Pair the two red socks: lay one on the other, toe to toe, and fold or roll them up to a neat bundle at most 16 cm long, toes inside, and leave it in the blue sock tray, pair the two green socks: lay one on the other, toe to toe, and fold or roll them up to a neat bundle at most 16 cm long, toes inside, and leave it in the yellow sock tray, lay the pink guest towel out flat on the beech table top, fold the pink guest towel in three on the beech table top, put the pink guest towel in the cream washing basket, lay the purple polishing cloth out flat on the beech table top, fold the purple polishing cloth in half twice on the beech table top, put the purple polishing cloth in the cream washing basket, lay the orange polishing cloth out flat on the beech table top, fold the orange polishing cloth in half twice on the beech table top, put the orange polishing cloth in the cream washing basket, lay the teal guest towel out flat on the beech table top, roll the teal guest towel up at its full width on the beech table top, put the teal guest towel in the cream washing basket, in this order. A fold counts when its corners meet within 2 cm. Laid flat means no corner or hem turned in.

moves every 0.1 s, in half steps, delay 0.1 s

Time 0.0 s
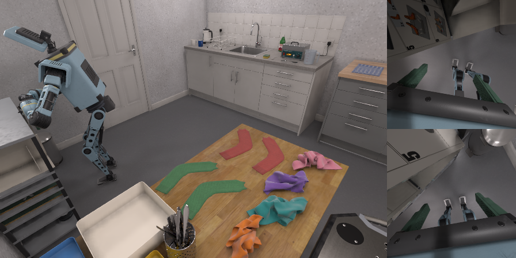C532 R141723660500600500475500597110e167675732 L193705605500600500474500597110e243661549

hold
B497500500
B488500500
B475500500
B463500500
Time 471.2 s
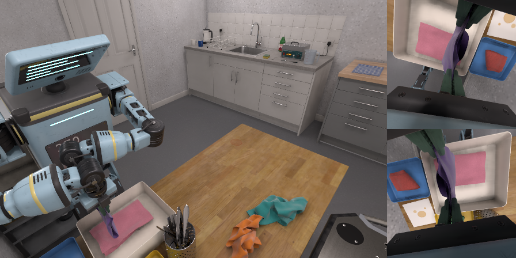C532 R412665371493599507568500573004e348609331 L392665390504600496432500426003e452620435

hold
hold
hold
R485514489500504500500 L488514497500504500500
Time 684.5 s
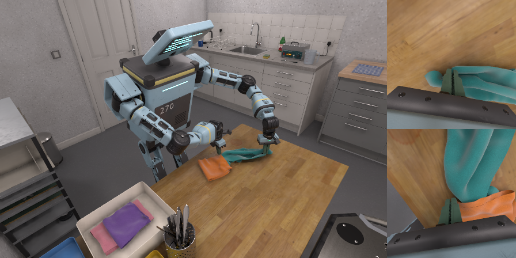C532 R534716512514599507547499412002e476647452 L606713505500600500400500495003e582624569

R500514500
R501514498
R501514498
R500514500
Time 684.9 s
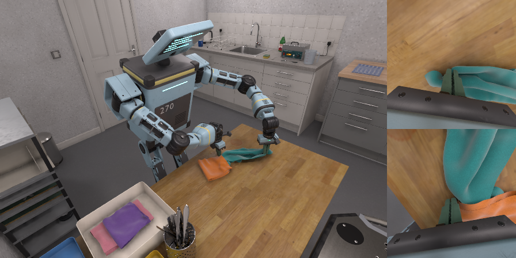C532 R534720512514599507547499412002e476649453 L605713505500600500400500495003e582624569

R497508501
R495502501
R495500501
R495502501
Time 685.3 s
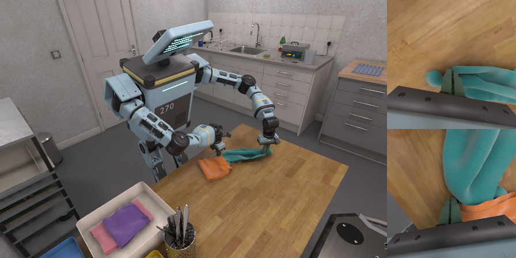C532 R534721512514599507547500412002e475650453 L605714505500600500400500495003e582624569

R494502503
R494500503
R494500503
R495498501
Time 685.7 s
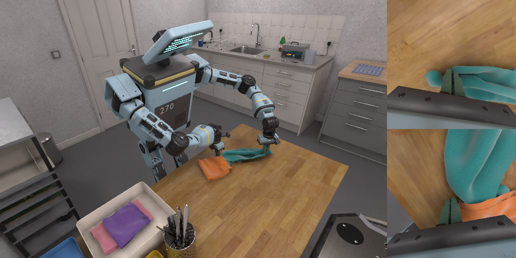C532 R532722513514599507547499412002e475650453 L605713505500600500400500495003e582624569

R495494501
R497490501
R500486500
R500484500
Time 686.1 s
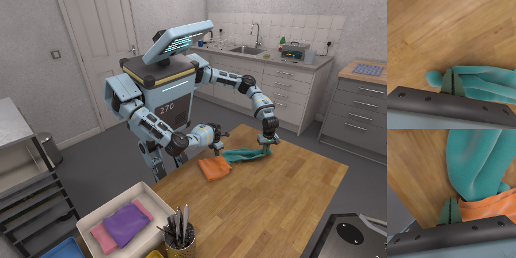C532 R531721513514599507547499412002e474650452 L605713505500600500400500495003e582624569

R495480501
R489476503
R489474503
R488474505
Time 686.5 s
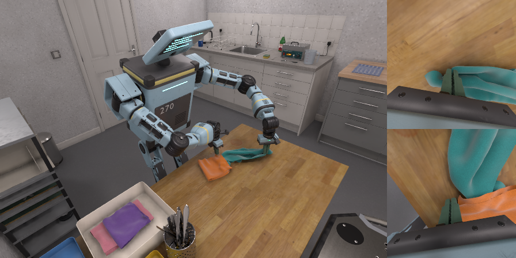C532 R530716514514599507547499412002e475649451 L606714505500600500400500495003e582624569

R488474505
R487476502
R493486500
hold
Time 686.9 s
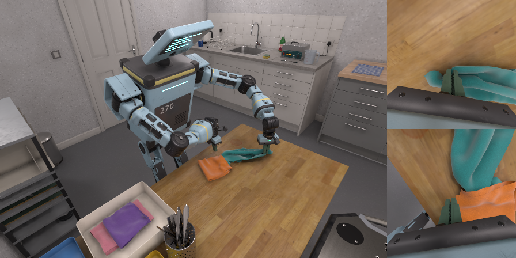C532 R528711514514599507547499412002e475647448 L605713505500600500400500495003e582624569

hold
R512506500501500498500
R522510501501500494500
R529510503502500492500
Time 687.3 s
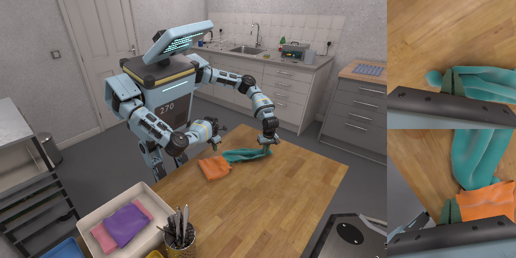C532 R528711514515599507547499412002e475647449 L605713505500600500400500495003e582624569

R529510503504500493500
R529510503504500493500
R527512502504500493500
R520516502
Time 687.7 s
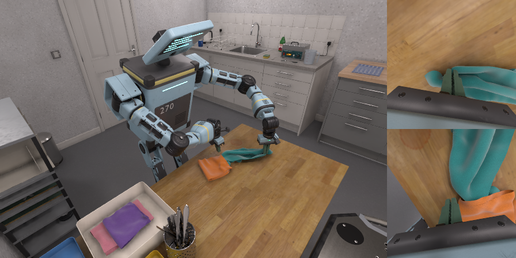C532 R534713515520598509547499412002e475648451 L605713505500600500400500495003e582624569

R512522500
R506526497
R505526496e500502504
R504520498
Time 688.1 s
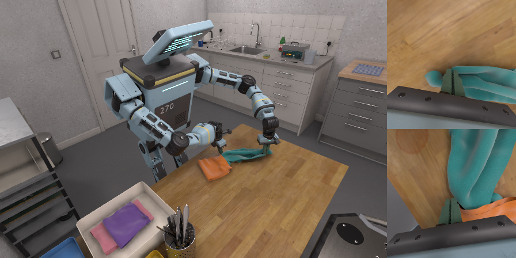C532 R537717515521597510547499412002e475650453 L605713505500600500400500495003e582624569

R504512498
R502508501
R501508498
R498506499
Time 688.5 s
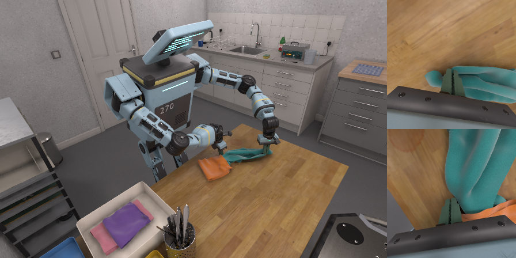C532 R538721514521597510547499412002e475650454 L606713505500600500400500495003e582624569

R495502497
R491498495
R491498495
R491500495
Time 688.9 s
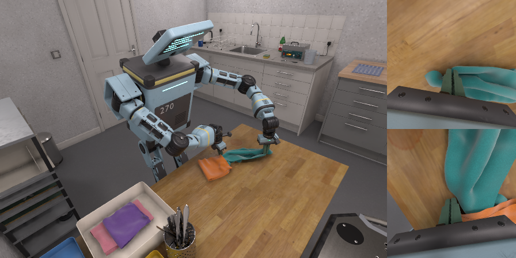C532 R537721514521597510547499412002e474650453 L605714505500600500400500495003e582624569

R491500495
R491500495
R493500496
R493502496
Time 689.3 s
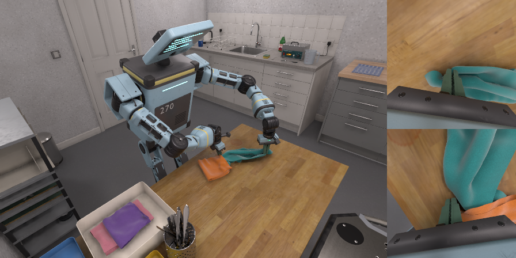C532 R535721513521597510547499412002e473651451 L605714505500600500400500495003e582624569

R492500498
R496496500
R501492503
R504490505
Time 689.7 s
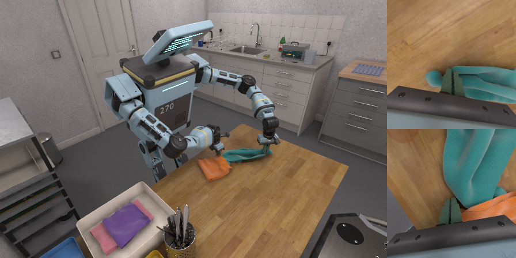C532 R534721512521597510547499412002e472651450 L605713505500600500400500495003e582624569

R504486505
R500480504
R493474505
R489472503
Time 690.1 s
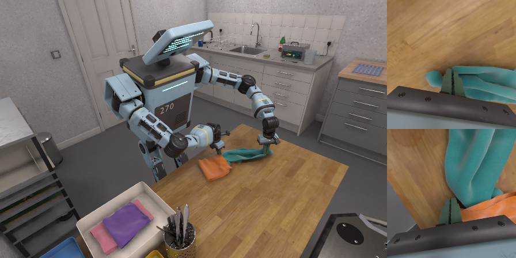C532 R534718513521597511547499412002e473650450 L606714505500600500400500495003e582624569

R489470503
R488472505
R488474505
R493484500
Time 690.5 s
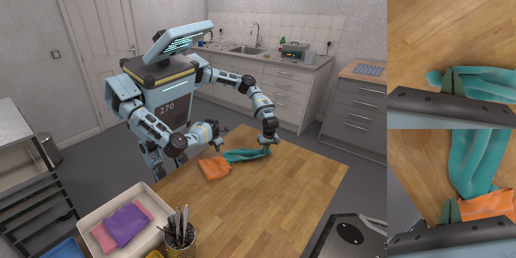C532 R532711514521597511547499412002e473648448 L605713505500600500400500495003e582624569

hold
R500500500
hold
hold
R511502485
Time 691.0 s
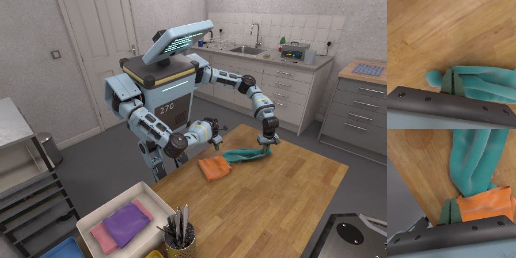C532 R531709514521597510547499412002e473647447 L605714505500600500400500495003e582624569

R522502469499500502500
R527504460498500503500e506484490
R526504459
R526504459499500502500
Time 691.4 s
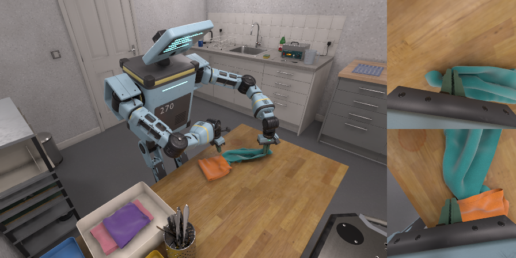C532 R534710509520597510547499412002e474646445 L605713505500600500400500495003e582624569

R523504465498500503500
R515508481
R506514494
R500516500
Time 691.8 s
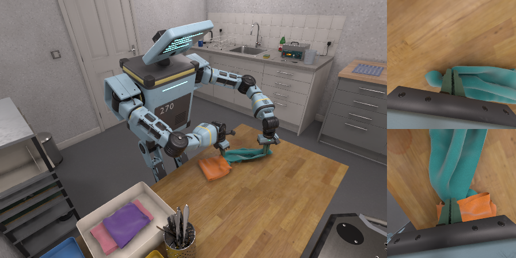C532 R539711502518598509547499412002e474644444 L605713505500600500400500495003e582624569

R499516502
R500516500
R500516500
R498508503
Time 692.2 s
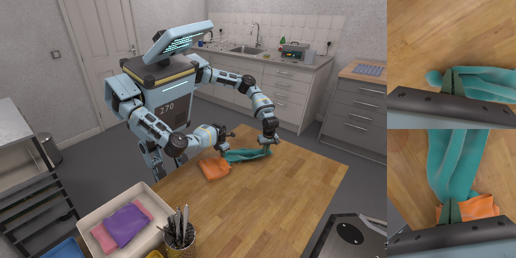C532 R539715502518598509547499412002e474646446 L605713505500600500400500495003e582624569

R494502506
R494500506
R494500506
R494500506
